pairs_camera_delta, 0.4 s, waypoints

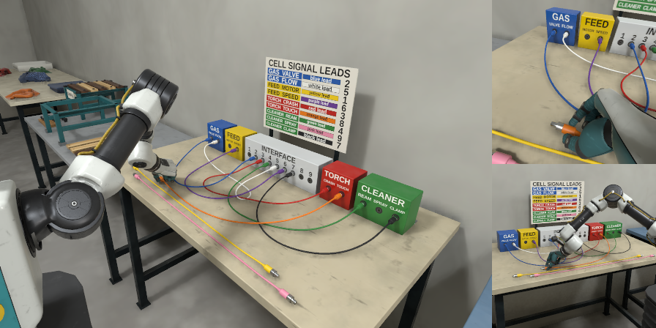R -325 55 1241, -31 62 72, 80 -24 55, 4, tips 16 33 125, 16 61 126, 6 44 74, -10 40 66, -22 39 59. Base. Camera 587, 1 -91 -42

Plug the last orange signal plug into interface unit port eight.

position x=+0 y=+0 z=+0 rotation rx=+0.0 ry=+0.0 rz=-0.1 grip=-4 thumb thumb_x=+1 thumb_y=+20 thumb_z=-8 index index_x=+3 index_y=-19 index_z=-8 middle middle_x=+0 middle_y=+0 middle_z=-3 ring ring_x=+0 ring_y=+0 ring_z=-3 little little_x=+1 little_y=+0 little_z=-2 | base forward=+0 left=+0 turn_left=+0.0
